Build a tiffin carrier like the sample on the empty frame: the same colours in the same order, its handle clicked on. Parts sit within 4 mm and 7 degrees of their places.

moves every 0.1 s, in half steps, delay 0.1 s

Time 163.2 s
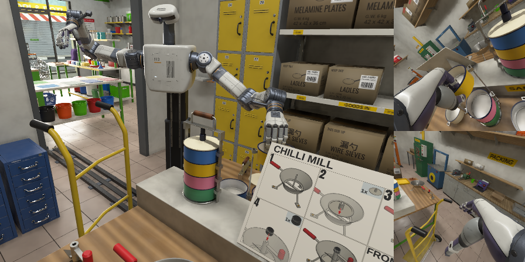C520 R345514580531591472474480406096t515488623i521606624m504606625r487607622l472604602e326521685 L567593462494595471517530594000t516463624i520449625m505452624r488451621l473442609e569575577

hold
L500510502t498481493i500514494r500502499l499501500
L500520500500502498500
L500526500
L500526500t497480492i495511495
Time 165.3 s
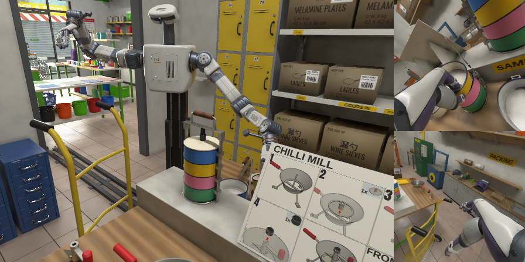C520 R344514581531591472473480406096t515488623i521606624m504606625r487607622l472604602e326521685 L567627463494595471519530593000t516462623i520449626m504451624r487451621l473445609e561585578

L501478496
L502452498
L502428498
L500422500t499481492m500502499r501502499
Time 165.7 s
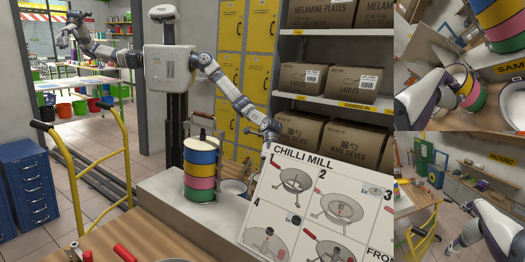C520 R345514580531591472474480406096t515488623i521606624m504606625r487607622l472604602e326521685 L567621462494596472519529594000t516463624i520449625m504452624r487451621l473444609e563583579

L500422498
L500424498
L501424496
L500422498t498481492l501501500
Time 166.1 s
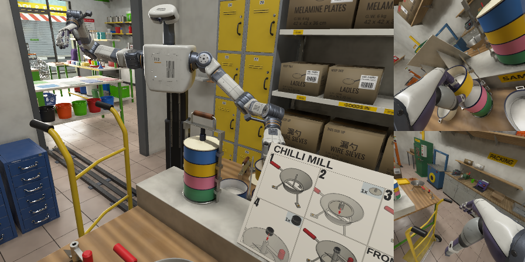C520 R345514580531591472474480406096t515488623i521606624m504606625r487607622l472604602e326521685 L567608463494596472519529594000t516462623i520449626m504452624r488451621l473444609e566580579

L500420498
L500420500
L500426500
L500438500t497481492m500501499
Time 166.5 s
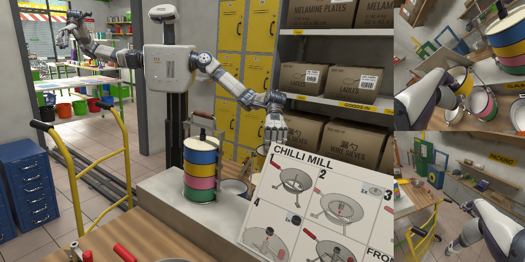C520 R345514580531591472474480406096t515488623i521606624m504606625r487607622l472604602e326521685 L567593462494596471519529594000t516462623i520448626m504452624r488451621l474443609e569574577

L500462500
L502482500
hold
hold
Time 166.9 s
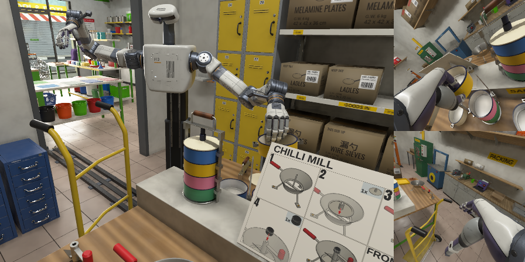C520 R345514580531591472474480406096t515488623i521606624m504606625r487607622l472604602e326521685 L567585462494596471519529594000t516462623i520448626m504451624r488451621l474443609e570571575

hold
L496500491500500510500t496482492l499501500
L494506483502498518500
L496514480502498518500
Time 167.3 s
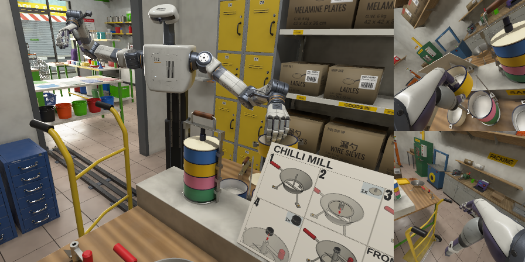C520 R345514580531591472474480406096t515488623i521606624m504606625r487607622l472604602e326521685 L567585461488595472517530594000t516462623i520448626m504451624r488451621l473443609e568571573

L497522486501498514500m500501500l500502499
L498532492
L500536498
L500528502
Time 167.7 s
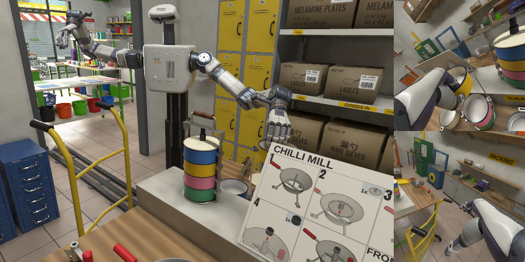C520 R345514580531591472474480406096t515488623i521606624m504606625r487607622l472604602e326521685 L566590459482595473514530594000t516462623i520448626m504451625r488451621l473444609e566572572

hold
hold
hold
Lt495482493
hold
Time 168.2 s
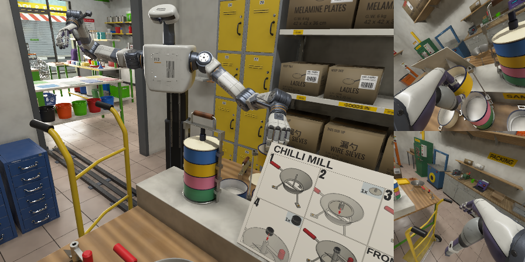C520 R345514580531591472474480406096t515488623i521606624m504606625r487607622l472604602e326521685 L566593459482595473514530594000t516462623i520448626m504451625r488451621l473444609e566574572

L500502500500504502500
L500508500500508502500
L500514500500506502500
L500520502
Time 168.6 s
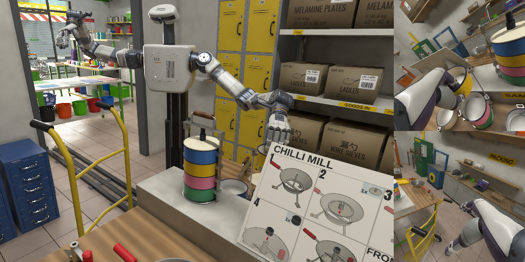C520 R345514580531591472474480406096t515488623i521606624m504606625r487607622l472604602e326521685 L566595459480595474517529594000t515462623i520448626m504451625r488451621l473444609e565573571

L500526502
L500532500
L500544500500500500500
L498558500
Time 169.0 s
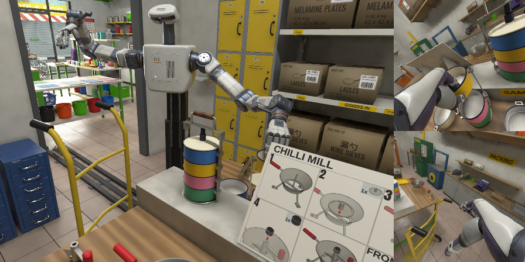C520 R345514580531591472474480406096t515488623i521606624m504606625r487607622l472604602e326521685 L566600459480594474517529594000t515462623i520448626m504451625r488451621l473444609e564575572

L500572500
L500578500
L500574500t494482492i500514494r500502499
L500566500
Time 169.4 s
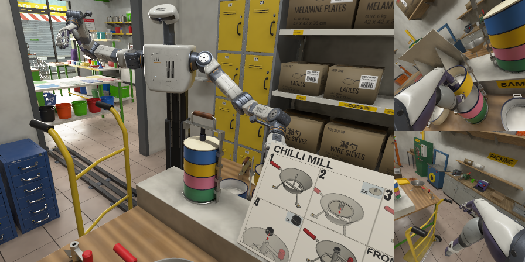C520 R345514580531591472474480406096t515488623i521606624m504606625r487607622l472604602e326521685 L566617459480595475517529594000t515462623i521448626m504451625r488451621l473444609e560580571

L500550500
L496538501
L498526500i497513494m500504497
L498520500
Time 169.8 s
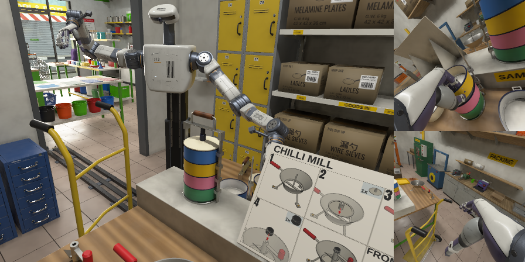C520 R345514580531591472474480406096t515488623i521606624m504606625r487607622l472604602e326521685 L566626459480595474517529594000t516463624i523448626m504452624r488452621l474445608e557581570

L498510500
hold
L498500502
hold
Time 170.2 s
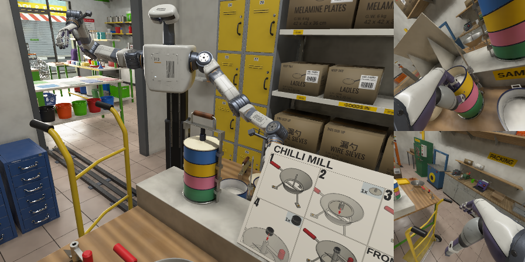C520 R345514580531591472474480406096t515488623i521606624m504606625r487607622l472604602e326521685 L566627459480595474517529594000t516462623i521448626m504452624r488452621l474444608e556581570

hold
L500502500t496491497i499507498m500501500l500501500
Lt500501500i500501500m500501500r500501500l501500500
Lt500502500i500498500m500498500r500498500l500498500
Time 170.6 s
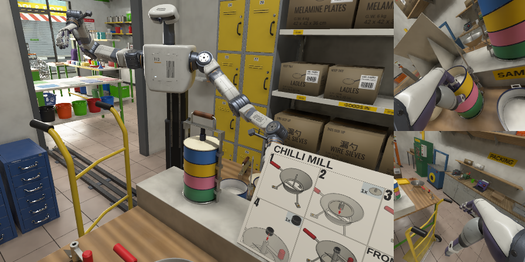C520 R345514580531591472474480406096t515488623i521606624m504606625r487607622l472604602e326521685 L566627459480595474517529594000t516463624i521447626m503452624r488452621l474444609e556581570

Lt500504500i501493501m500496500r500496500
Lt499510500i500487499m499487501r499484501l500493500
Lt499517500i500482498m500485500r500480501l499488501
Lt499510500i499488498m501488500l500489501
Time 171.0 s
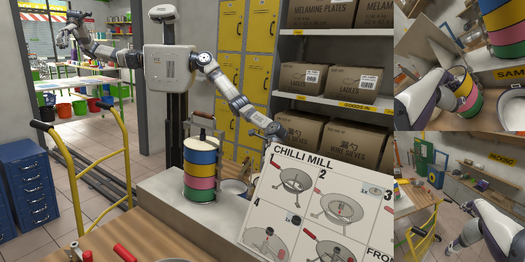C520 R345514580531591472474480406096t515488623i521606624m504606625r487607622l472604602e326521685 L566628459480595474517529594015t516470624i522438626m503443625r487441621l474439609e556581570

Lt499503501i500494500m501489501r500492500l499491500
Li500500501l499495500
hold
L500484500
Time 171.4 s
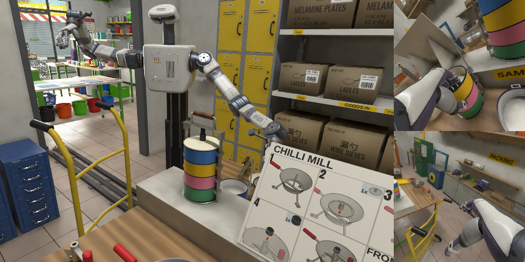C520 R345514580531591472474480406096t515488623i521606624m504606625r487607622l472604602e326521685 L566628459480594474517529594032t515477625i521430626m504430625r487430622l473428609e556581570

L500454500
L503434514
L508434535
L504448556502496500500
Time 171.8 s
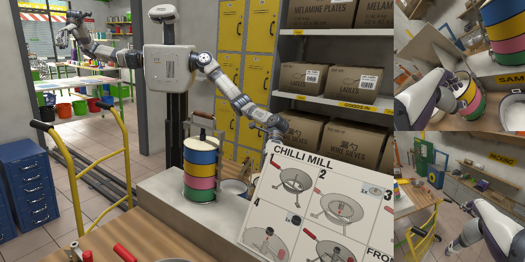C520 R345514580531591472474480406096t515488623i521606624m504606625r487607622l472604602e326521685 L566617462480595474517529594032t515477625i521430626m504430625r487430622l472428609e562581575

L495460564502490500500
L478468560502482498500
L462470543502472498500
L447478530503464495500
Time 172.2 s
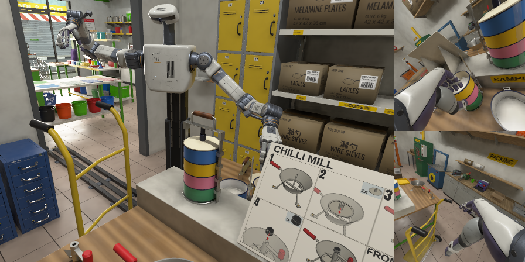C520 R345514580531591472474480406096t515488623i521606624m504606625r487607622l472604602e326521685 L563609473486595473506528596032t515477625i521430626m504430625r487430622l472428609e569584590

L438492526503462495500
L436506526503462495500
L438520526503460495500
L438532526503460495500
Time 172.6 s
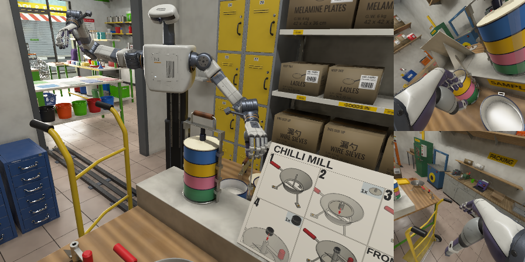C520 R345514580531591472474480406096t515488623i521606624m504606625r487607622l472604602e326521685 L551610479497596472480527594032t515477625i521430626m504430625r487430622l472428609e563593594

L438544526503462495500
L436556526503462495500
L438566524503462493500
L440578523505462493500
